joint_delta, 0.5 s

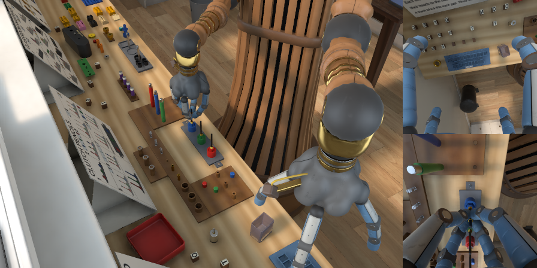R joints 17 -14 -27 115 -6 -102 -94, 431 -143 90, 0 0 -100, -20 98 0, 3, tips 0 -10 179, 12 1 179, 0 13 180, -11 0 179. L joints 7 52 3 61 -2 -113 80, 849 359 361, 0 0 -100, 0 -100 0, 195, tips 0 110 179, 110 0 179, 0 -110 179, -110 0 179. Torso joints 510. Camera 1302 361 1020, -61 -33 -72, -45 89 -2

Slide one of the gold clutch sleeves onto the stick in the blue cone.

R499498503484500519500497t500511494i486500492m500482489r515502491
